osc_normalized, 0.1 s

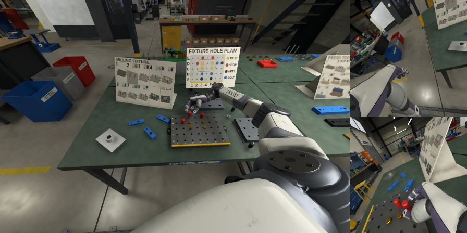R 517 -344 926, -49 71 -50, 82 57 0, 7, tips 15 31 124, 16 61 125, 7 45 64, -10 42 56, -22 42 51. L 412 464 1136, 0 0 -100, -100 0 0, 96, tips 15 12 123, 21 -106 124, 4 -106 125, -13 -107 122, -28 -104 102. Base. Head -28 47. Camera 121 -37 1416, 61 -32 -73, -47 -88 0

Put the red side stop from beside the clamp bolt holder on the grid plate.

[0.002, 0.002, -0.004, -0.010, -0.003, 0.000, 1.00, 0.000, 0.000, 0.000, 0.000, 0.000, 0.000, 0.000, 0.000, 0.000, 0.000, 0.000, 0.000, 0.000, 0.000, 0.000, 0.000, 0.000, 0.000, 0.000, 0.000, 0.000, -1.00, 0.000, 0.000, 0.000, 0.000, 0.000, 0.000, 0.000, 0.000, 0.000, 0.000, 0.000, 0.000, 0.000, 0.000, 0.000, 0.000, 0.000, 0.000, 0.000, 0.000]
